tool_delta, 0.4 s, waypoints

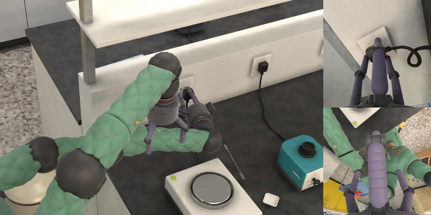R 41 1013 1038, 0 100 0, 46 0 -89, 102. L 150 1223 1485, -24 4 97, 2 100 -3, 45. Camera 1351, 3 65 76, 100 -4 0

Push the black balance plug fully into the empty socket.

R500500500500500500501 L500499505501500500489
